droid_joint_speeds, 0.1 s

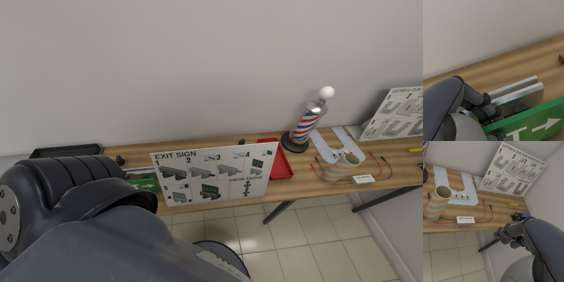R joints 3 94 7 123 77 -66 38, 459 -383 388, 0 0 -100, 100 0 0, 96, tips 15 -12 123, 21 106 124, 4 106 125, -13 107 122, -28 104 102. L joints -48 -3 63 119 73 -59 -13, 149 474 109, 28 -33 -90, -76 -65 0, 3, tips 15 -35 124, 23 -53 124, 6 -53 125, -10 -41 62, -21 -39 57. Torso joints 780. Base. Head 34 52. Camera 112 41 724, 51 34 -79, 56 -83 0

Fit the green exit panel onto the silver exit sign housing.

[0.08, -0.11, -0.03, 0.00, -0.04, -0.09, -0.05, 0.00, 0.000, 0.000, 0.000, 0.000, 0.000, 0.000, 0.000, 0.000, 0.000, 0.000, 0.000, 0.000, 0.000, 0.000, 0.000, -0.19, 0.09, 0.03, 0.13, 0.17, 0.03, 0.14, 1.00, 0.000, 0.000, 0.000, 0.000, 0.000, 0.000, 0.000, 0.000, 0.000, 0.000, 0.000, 0.000, -0.005, 0.011, -0.006, 0.002, 0.000, 0.000, 0.00, 0.00, 0.00]
